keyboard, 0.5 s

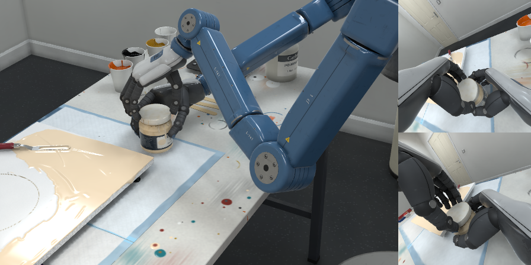R -149 942 1572, -31 42 -85, -94 0 34, 81, tips 22 15 177, 30 116 178, 5 120 178, -18 118 172, -39 115 156. L -144 882 1578, 0 100 0, 100 0 0, 80, tips 21 -19 176, 30 -120 178, 6 -121 178, -18 -114 173, -39 -116 155. Camera 1004, -2 52 85, 100 3 0

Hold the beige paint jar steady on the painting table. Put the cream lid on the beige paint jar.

R> x15 L> d2 f3 s2 e28 x15
